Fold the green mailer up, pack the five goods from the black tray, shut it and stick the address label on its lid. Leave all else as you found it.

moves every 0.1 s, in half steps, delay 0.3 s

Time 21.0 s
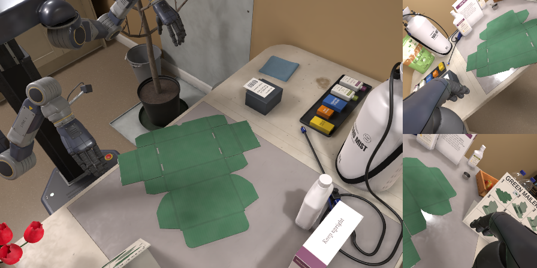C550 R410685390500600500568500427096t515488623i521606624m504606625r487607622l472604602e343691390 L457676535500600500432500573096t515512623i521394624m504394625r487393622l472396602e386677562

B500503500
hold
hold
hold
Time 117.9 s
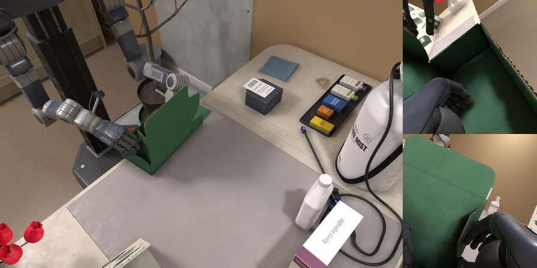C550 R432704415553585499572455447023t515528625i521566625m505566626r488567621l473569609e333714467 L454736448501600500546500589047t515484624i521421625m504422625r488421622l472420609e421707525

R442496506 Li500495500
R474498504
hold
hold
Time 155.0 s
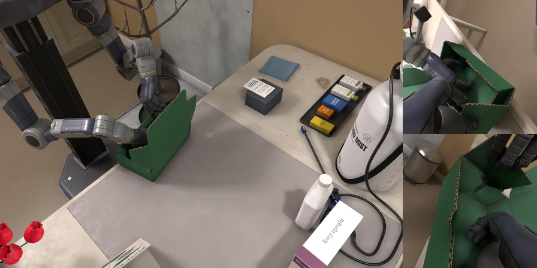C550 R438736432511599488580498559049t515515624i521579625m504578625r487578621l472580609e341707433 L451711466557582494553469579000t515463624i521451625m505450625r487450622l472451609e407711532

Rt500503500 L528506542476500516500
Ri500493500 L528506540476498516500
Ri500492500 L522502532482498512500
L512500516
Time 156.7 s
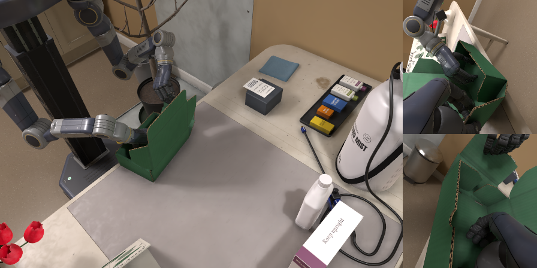C550 R438736432511599487581499559049t515515625i521579625m504578625r487578621l472580609e341707433 L459712479542587473555499583011t517469624i522441625m505443625r488445621l471442610e401712535

Ri501487499 Lr500495500
hold
L498484500l500499500
Ri500488499 L500456504498500502500e536490514
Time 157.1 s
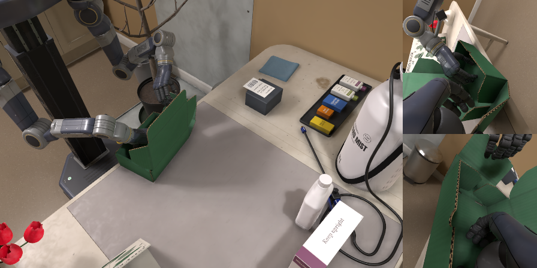C550 R438736433511599488580498559045t515518624i521578625m504578625r487578621l472580609e341707433 L459712479542587473555499583041t515483624i521427625m504427625r488428622l472425609e401712535

Rt500500501 L506438508496498504500
L512438514494496506500
Rt500499501 L524458526492492510500t499498500
Ri499487499 L542490546490486516500
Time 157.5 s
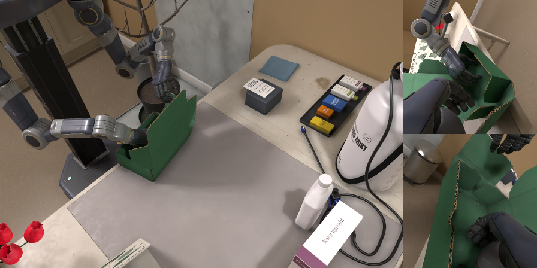C550 R438736432512599488581498559044t515518624i522578625m504578625r487578621l472580609e341707433 L460706480542587473555500584041t515483624i521427625m504426626r488426622l472424609e404712536

Rt500498500 L554508558488480520500
Rt500497500 L556512560486478520500
L550520550486480520500
L540538538486480520500
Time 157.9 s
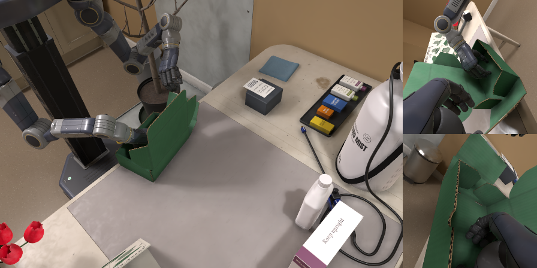C550 R438736433511599488581498559044t515518624i521578626m504578625r487578621l472580609e341707433 L467700488535588470547511587039t515481624i521427625m504426626r488426622l472424609e413709539

Rt501497500 L526556524488482518500
Ri500489499 L512568510488484516500
L504558502490488512500
Rt501497501 L500528498
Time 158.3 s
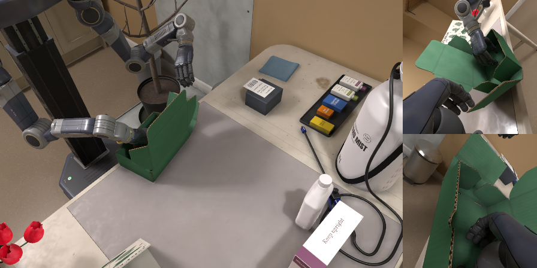C550 R438736433511599488580498559045t515518624i521577626m504578625r487578621l472580609e341707433 L477706498526590465530527591039t515481624i521427625m504426626r488426622l472424609e413708541

Rt501496501 L498504498
hold
hold
Ri501492498
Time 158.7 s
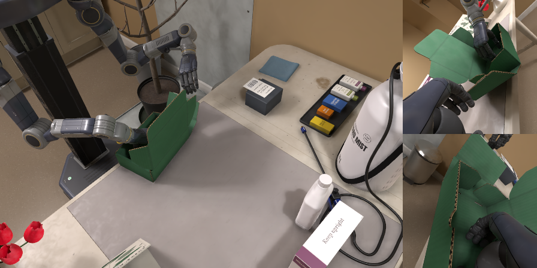C550 R438736433512599488580498559045t515517624i521577626m504578625r487578621l472580609e341707433 L478716499522589461522535591039t515481624i521427625m504426626r488426622l472424609e408710539

Ri501495499
Ri501497499 L498498496
Ri501498500
Ri501499500
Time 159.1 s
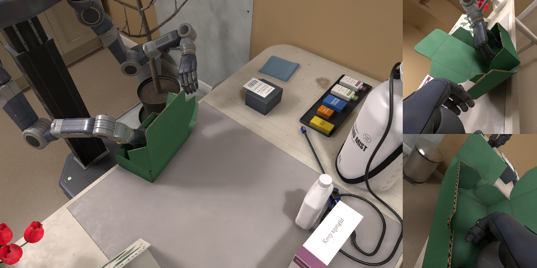C550 R438736432511599487581499559044t515516625i521572625m504578625r487578621l472580609e341707433 L477716498522589461522534591039t515481624i521427625m504426626r488426622l472424609e408710539

Ri501500501 L498498498
Ri501501501
Ri501502501 L496496498500502498500t500501500i500498500m500498499r500498500l500498500
Ri501503501 L480482496494510492500
Ri501504502 L464468492488518486500m500498500
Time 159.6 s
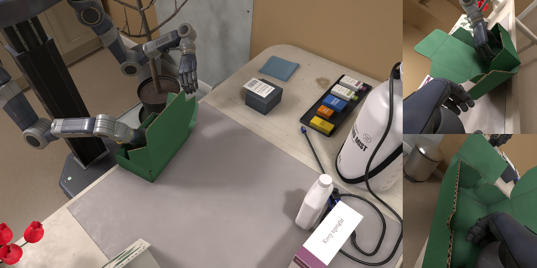C550 R438736432510599486581500559044t515516625i521572624m504578625r487578621l472580609e342707433 L477715498522589461522534591039t515481624i521427625m504426626r488426622l472424609e408710539

Ri501505502 L460464488486522482500
Rt500496500i501506502 L462468482488524482500
Ri501507502 L466492476492518488500
Ri501508501 L470518470494510494500
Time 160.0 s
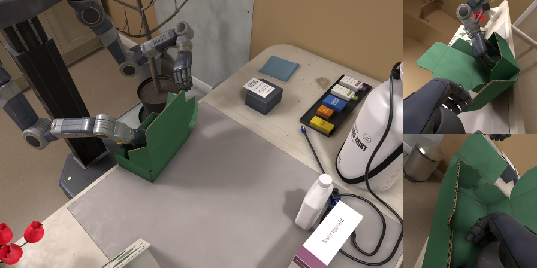C550 R438736432510599486581500559044t515516625i521573625m504578625r487578621l472580609e341707433 L472711497525585454533537587042t515481624i521425625m504424625r488424622l472422609e406711538

Ri501509501 L478536470
Ri501510501 L482544472
Rt500498500 L484546472
Rt500498500i501510501 L486542472
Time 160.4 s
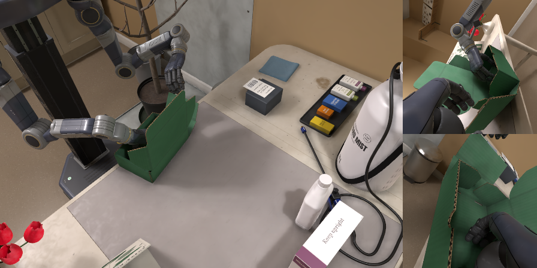C550 R438736432511599487581499559046t515514624i521574625m504578625r487578621l472580609e341707433 L465710491527580446546539580042t515481624i521425625m504424625r488424622l472422609e402712537

Rt500499500i501511501 L490528482
Ri501512501
hold
Ri501512501
